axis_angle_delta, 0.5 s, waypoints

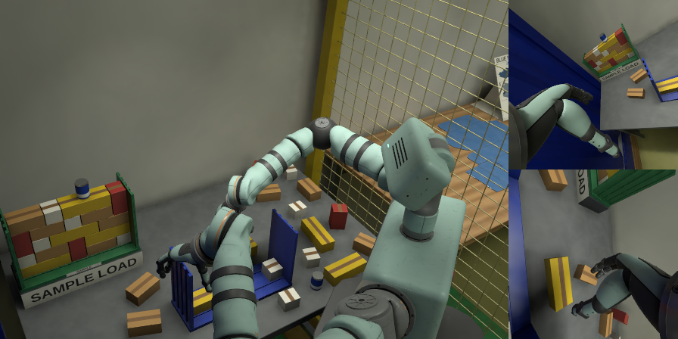R 509 -168 150, -26 -36 -90, 97 -9 -24, 63, tips 13 2 105, 18 77 105, 3 77 105. L 399 281 400, 0 0 -100, -100 0 0, 81, tips 13 10 103, 18 -89 104, 3 -90 105. Base. Camera 11 903 1188, 31 -75 -58, -91 -42 5

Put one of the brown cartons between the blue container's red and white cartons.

right position: 6.3 -5.9 -3.1; rotation: 0.46 -0.01 0.89 20.9; thumb: 0.0 0.0 0.0; index: 0.0 -0.1 0.0; middle: 0.0 -0.1 0.0
left position: 0.0 0.0 0.0; rotation: 0.84 -0.49 0.22 0.1
